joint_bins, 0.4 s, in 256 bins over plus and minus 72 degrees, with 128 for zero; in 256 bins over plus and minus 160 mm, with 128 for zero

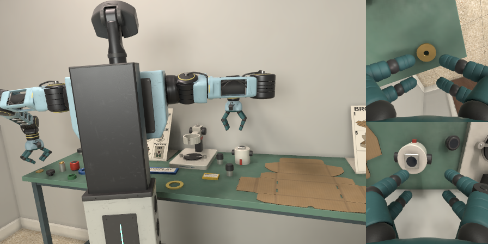R joints 114 95 -114 110 88 -90 -55, 378 -460 960, 0 0 -100, 34 94 0, 50, tips 19 -33 131, 19 33 131, -19 33 131, -19 -32 131. L joints 92 79 -120 71 100 -64 -54, 416 575 828, 0 0 -100, -72 70 0, 28, tips 19 22 109, 19 -22 109, -19 -22 109, -19 21 109. Torso joints 702. Base. Camera -875 -224 1262, 98 1 -20, 0 -100 -7

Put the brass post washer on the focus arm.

128 128 128 128 128 128 128 113 128 128 128 128 128 128 128 128 128 128 128 128 115 120 127 119 136 139 124 64 128 128 128 128 128 128 128 128 128 128 128 128 128 128 128 128
